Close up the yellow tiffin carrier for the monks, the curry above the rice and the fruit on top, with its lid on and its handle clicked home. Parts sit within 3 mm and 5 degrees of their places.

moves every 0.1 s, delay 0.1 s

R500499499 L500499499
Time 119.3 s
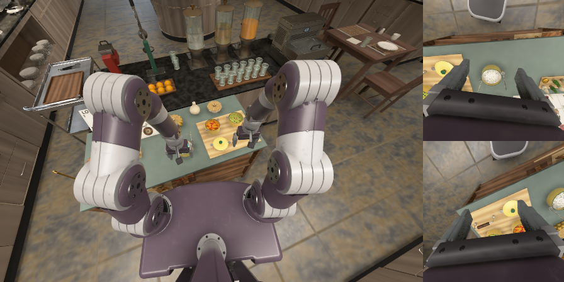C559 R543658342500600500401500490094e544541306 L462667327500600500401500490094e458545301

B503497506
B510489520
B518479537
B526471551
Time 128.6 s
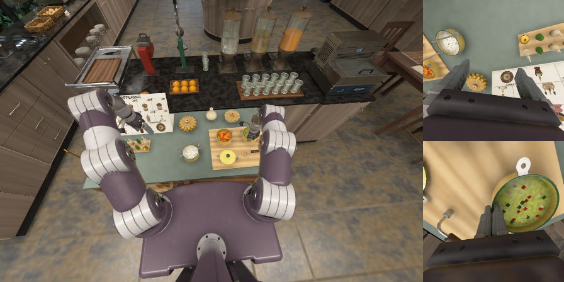C559 R569719384500600499532501595006e561606342 L402671369518598502409516537094e417571319

R500487499
R500486499
R500484499
R501484500
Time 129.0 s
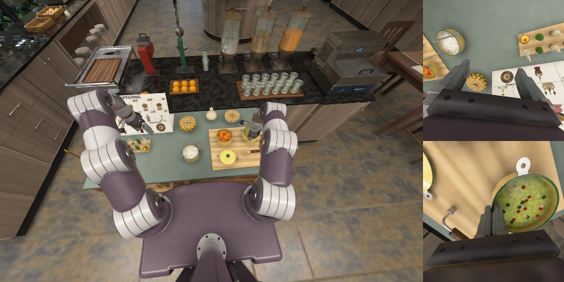C559 R569714384500600499532501595006e561601342 L402671369518598502409516537094e418571319

R501487500
R501490500
R500493499
R500494499
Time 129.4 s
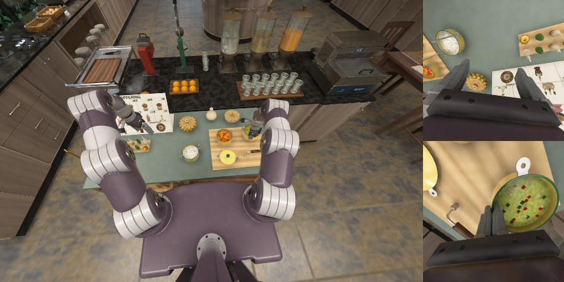C559 R569711384500600499532501595006e561598342 L402671369518598502409516537094e417571319

hold
hold
hold
R500497500
R500495499502500500500
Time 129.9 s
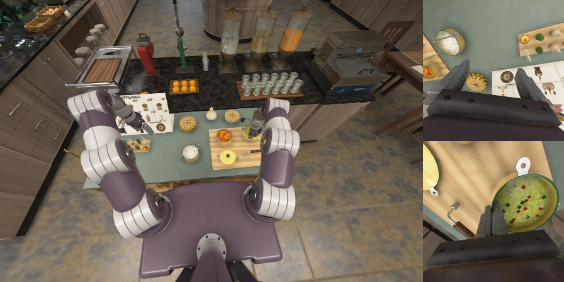C559 R569710384500600499532501595006e561597342 L402671369518598502409516537094e417571319

R500492499
R500490499
R498488498
R497486497
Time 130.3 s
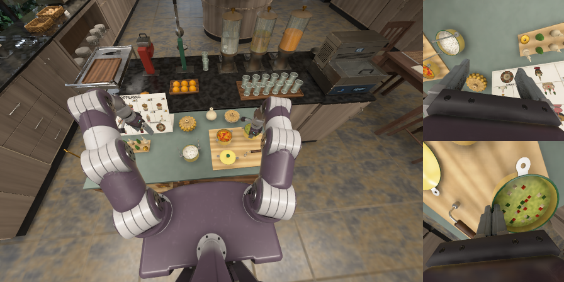C559 R569707384500600500533500595006e561594341 L402671369518598502409516537094e417571319

R496482497
R494480497
R491478496500499500500
R489477495500497500500
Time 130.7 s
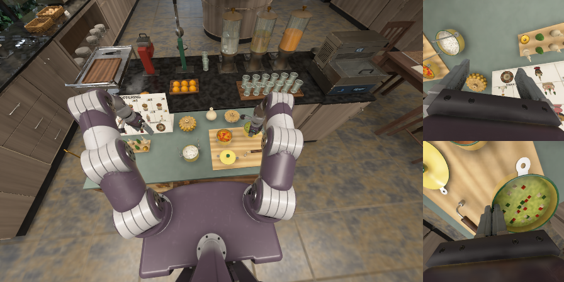C559 R566699382500600500532500595006e559587340 L402671369518598502409516537094e417571319

R485476493501495500500
R481475492501494499500
R477475490500493499500
R474476490500492500500
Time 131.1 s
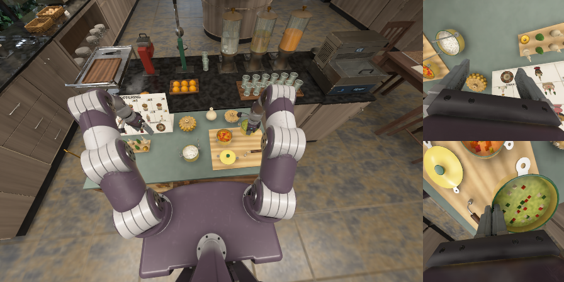C559 R559689379501600500524499597006e553576337 L402671369518598502409516537094e417571319

R471477489500491500500
R470480488500492500500
R469483487501492500500
R469484487501492501500
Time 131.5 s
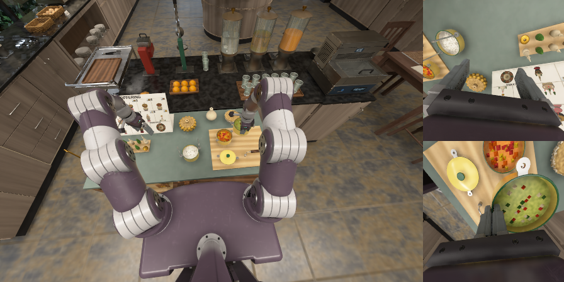C559 R544681374501600501509499600006e545568332 L402671369518598502409516537094e418571319

R469485486500491501500 L500499498
R469486486500491500500
R468488486501492500500
R466490486501492500500
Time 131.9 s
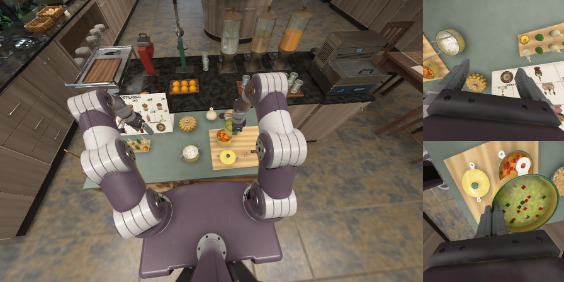C559 R532676369500600501498499600006e537562328 L402671369518598502409516537094e418571319

R466491487500492500500
R465491487500491500500
R466492486501492501500
R467494485501492501500 L501499499
